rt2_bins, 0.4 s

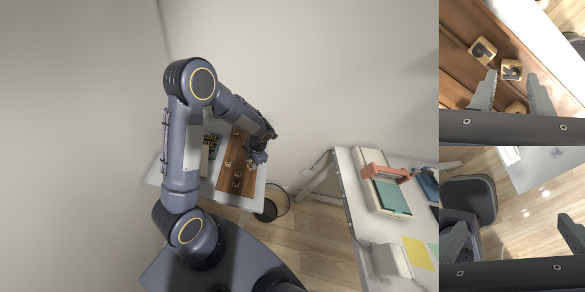R 296 -420 1234, 0 0 -100, 0 -100 0, 110. L 434 156 853, 0 1 -100, -47 -88 -1, 36. Base. Head 36 52. Camera 33 44 1483, 50 36 -79, 59 -81 0

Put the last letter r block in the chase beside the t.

0 128 128 128 128 128 128 0 129 127 125 128 128 128 171 128 128 128 128 128
